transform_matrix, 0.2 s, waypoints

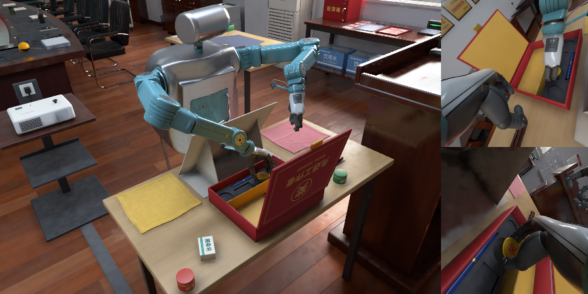R 476 -11 60, 24 0 -97, 1 100 0, 49, tips 16 17 125, 21 80 126, 4 81 125. L 481 161 201, 0 0 -100, -82 57 0, 19, tips 17 -23 106, 17 -70 108, 6 -44 74. Base. Camera 1229 -755 854, -68 50 -53, 61 79 -5
right matrix: -0.970 0.009 0.242 0.476 0.009 1.000 -0.004 -0.011 -0.242 -0.002 -0.970 0.060; gripper: 0.049; thumb: 0.016 0.017 0.125; index: 0.021 0.080 0.126; middle: 0.004 0.081 0.125
left matrix: -0.573 -0.820 0.000 0.481 -0.820 0.573 0.005 0.161 -0.004 0.003 -1.000 0.201; gripper: 0.019; thumb: 0.017 -0.023 0.106; index: 0.017 -0.070 0.108; middle: 0.006 -0.044 0.074
base: 0.000 0.000 0.000

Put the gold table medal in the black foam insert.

right matrix: -0.960 0.009 0.281 0.476 0.009 1.000 -0.003 -0.011 -0.281 0.000 -0.960 0.060; gripper: 0.035; thumb: 0.016 0.024 0.124; index: 0.021 0.075 0.125; middle: 0.004 0.079 0.125
left thumb: 0.017 -0.023 0.107; index: 0.018 -0.070 0.108
